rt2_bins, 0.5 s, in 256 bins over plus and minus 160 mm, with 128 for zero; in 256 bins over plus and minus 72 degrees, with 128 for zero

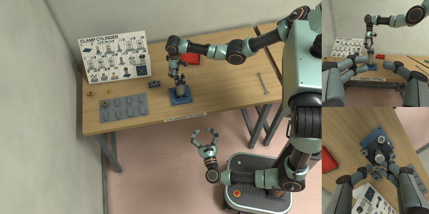R 625 -262 1041, 0 0 -100, 24 97 0, 14, tips 0 -16 145, 12 15 146, -12 15 147. L 422 95 1080, 37 -92 11, -93 -37 0, 29, tips 0 24 129, 12 -23 131, -12 -23 131. Base. Camera 371 761 2317, 19 -52 -84, -97 -21 -9

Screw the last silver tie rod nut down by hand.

0 128 128 128 128 128 128 255 128 135 128 128 122 128 128 121 128 128 128 128 128 128 128 196 128 128 128 128 128 128 128 128 128 128 128 128
